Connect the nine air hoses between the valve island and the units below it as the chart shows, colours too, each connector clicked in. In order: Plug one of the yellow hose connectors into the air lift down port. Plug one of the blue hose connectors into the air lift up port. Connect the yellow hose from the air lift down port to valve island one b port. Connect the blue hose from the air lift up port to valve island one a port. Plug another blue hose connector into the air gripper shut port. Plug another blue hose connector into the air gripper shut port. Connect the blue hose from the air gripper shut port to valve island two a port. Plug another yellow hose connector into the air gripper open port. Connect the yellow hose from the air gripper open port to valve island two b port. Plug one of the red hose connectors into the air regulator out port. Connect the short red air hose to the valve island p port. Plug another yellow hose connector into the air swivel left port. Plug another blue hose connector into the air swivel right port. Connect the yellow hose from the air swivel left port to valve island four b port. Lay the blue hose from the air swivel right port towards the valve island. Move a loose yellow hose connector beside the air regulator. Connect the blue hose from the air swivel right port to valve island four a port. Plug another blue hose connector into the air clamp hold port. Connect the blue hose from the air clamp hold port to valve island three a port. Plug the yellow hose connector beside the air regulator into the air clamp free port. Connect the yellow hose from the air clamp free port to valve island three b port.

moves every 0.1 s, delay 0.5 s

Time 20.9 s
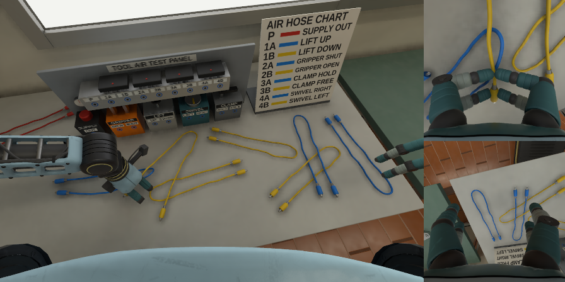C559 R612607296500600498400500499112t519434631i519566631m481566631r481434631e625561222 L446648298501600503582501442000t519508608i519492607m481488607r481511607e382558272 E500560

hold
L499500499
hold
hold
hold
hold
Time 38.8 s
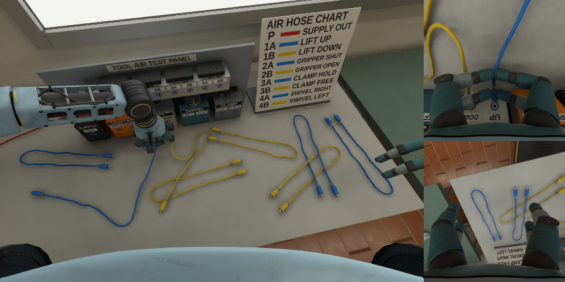C559 R612607296500600498400500499112t519434631i519566631m481566631r481434631e625561222 L455647336499600507402501480000t519506608i519493607m481489607r481512607e399561291 E500560

L497500512t500493495i500510493m500510494r500491494
L497501510t500494496i500507495m500507496r500494496
Lt500496498i500504498m500504498r500497499
L497500506t500497499i500503499m500501500r500499500
L499500502
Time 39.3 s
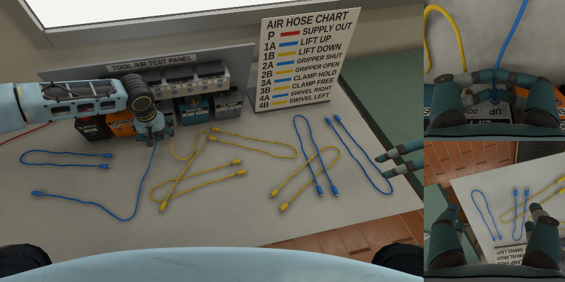C559 R612607296500600498400500499112t519434631i519566631m481566631r481434631e625561222 L454647341499600507402501480000t519506608i519493607m481490607r481511607e401561293 E500560

L499500499r500498500
L500501497m500502499
L500501495r500497499
hold
hold
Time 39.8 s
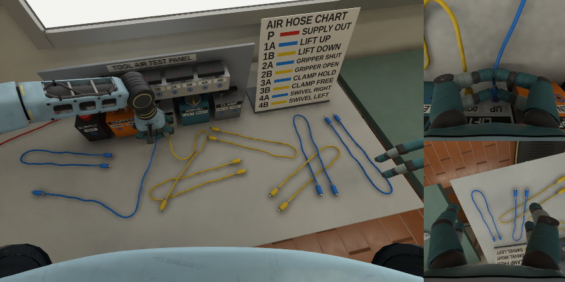C559 R612607297500600498400500499112t519434631i519566631m481566631r481434631e625561223 L454647343499600508402501480000t519507609i519493609m481489607r481512607e402562294 E500560

hold
hold
hold
hold
L500498498t500498498i500502498m500501499r500498499
